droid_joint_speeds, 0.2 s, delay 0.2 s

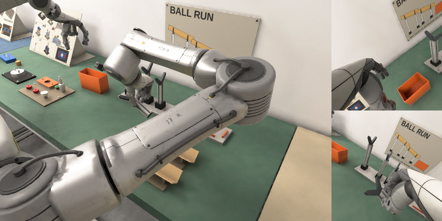R joints 95 48 -73 116 -114 76 -91, 540 6 923, 1 15 -99, 99 12 3, 14, tips 16 37 133, 25 67 135, 7 67 135, -11 47 60. L joints 63 90 -40 94 -94 74 -156, 610 427 1014, 0 0 -100, -100 -2 0, 69, tips 12 -8 134, 25 -94 135, 7 -94 135, -11 -44 71. Torso joints 560. Base. Camera 41 -498 1387, 65 49 -58, 61 -79 1

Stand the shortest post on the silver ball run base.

[-0.01, 0.01, 0.01, 0.00, 0.01, 0.01, 0.04, 1.00, 0.000, 0.000, 0.000, 0.000, 0.000, 0.000, 0.000, 0.000, 0.000, 0.000, 0.000, 0.000, 0.00, 0.00, 0.00, 0.00, 0.00, 0.00, 0.00, 0.34, 0.000, 0.000, 0.000, 0.000, 0.000, 0.000, 0.000, 0.000, 0.000, 0.000, 0.000, 0.000, 0.000, 0.000, 0.000, 0.00]
